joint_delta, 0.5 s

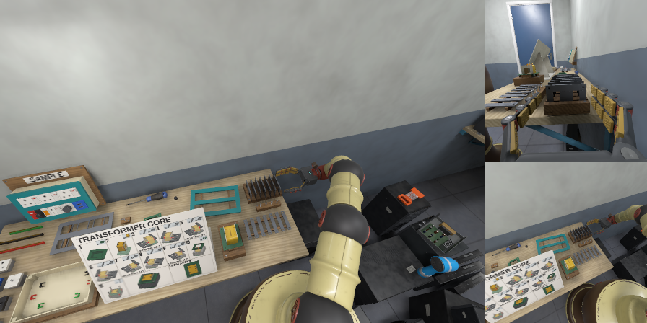R joints 37 76 15 51 57 113 31, 602 -166 811, -3 100 0, 100 3 0, 106. Torso joints 179. Base. Camera 56 168 1669, 64 -15 -75, -22 -97 0

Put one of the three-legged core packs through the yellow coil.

R496496503506502496498497 B500500500
